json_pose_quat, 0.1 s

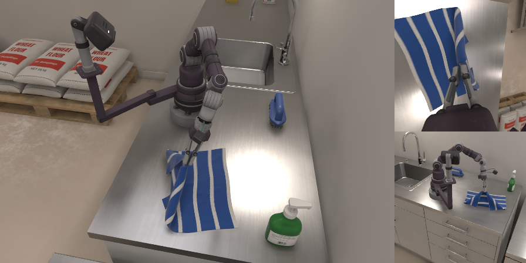R 284 -198 110, 0 -39 -92, -50 -80 34, 2. Camera 751 -498 705, -61 43 -66, 57 82 1
{"arm": {"position": [0.284, -0.198, 0.110], "rotation": [0.193, 0.946, -0.254, 0.053], "gripper": 0.002}}

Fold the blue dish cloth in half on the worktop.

{"arm": {"position": [0.311, -0.154, 0.094], "rotation": [0.191, 0.947, -0.253, 0.053], "gripper": 0.005}}
